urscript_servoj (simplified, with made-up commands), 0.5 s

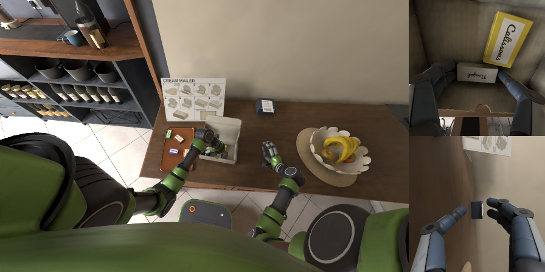R joints 30 -13 104 37 -68 -62, 534 -282 90, 90 41 -12, 11 5 99, 36, tips 0 -27 145, 12 26 147, -12 26 147. L joints -22 2 99 37 -85 113, 450 3 22, 0 0 -100, 0 -100 0, 79, tips 0 49 145, 12 -47 147, -12 -47 147. Torso joints 679. Base. Camera 99 11 839, 50 9 -86, 18 -98 0
right: servoj([0.5235, -0.2187, 1.8144, 0.6454, -1.1836, -1.0777])
right: rq_move(183)
right: set_thumb([0.000, -0.027, 0.145])
right: set_index([0.012, 0.026, 0.147])
right: set_middle([-0.012, 0.026, 0.147])
left: servoj([-0.3777, 0.0423, 1.7193, 0.6472, -1.4832, 1.9805])
left: rq_move(95)
left: set_thumb([0.000, 0.049, 0.145])
left: set_index([0.012, -0.047, 0.147])
left: set_middle([-0.012, -0.047, 0.147])
set_torso([0.679])
set_base([0.000, 0.000, 0.0000])

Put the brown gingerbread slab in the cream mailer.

right: servoj([0.5237, -0.2194, 1.8153, 0.6456, -1.1838, -1.0779])
right: rq_move(182)
right: set_middle([-0.012, 0.026, 0.146])
left: servoj([-0.4055, -0.0074, 1.9180, 0.5851, -1.4890, 2.0004])
left: set_index([0.012, -0.049, 0.147])
left: set_middle([-0.012, -0.049, 0.147])
set_base([0.000, 0.000, 0.0001])
